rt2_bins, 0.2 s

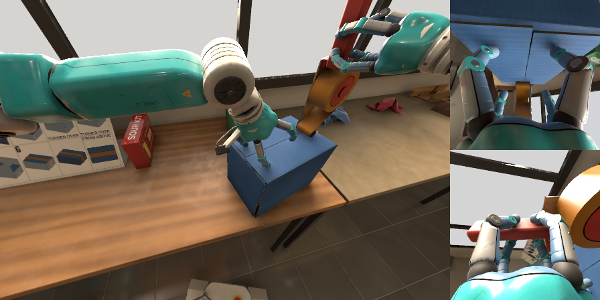R 545 -191 416, 80 60 -6, -39 44 -81, 26, tips 0 -19 123, 20 0 122, 0 20 122, -20 0 123. L 453 -66 224, 36 -45 -82, 18 89 -41, 100, tips 0 57 123, 58 0 123, 0 -57 123, -57 0 123. Base. Head 6 44. Camera 157 9 468, 72 7 -69, 10 -99 0

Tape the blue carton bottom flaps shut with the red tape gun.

0 122 136 127 128 126 126 234 128 128 129 128 128 129 128 128 129 128 128 129 128 128 128 128 128 128 51 128 128 128 128 128 128 128 128 128 128 128 128 128 128 128 128 128
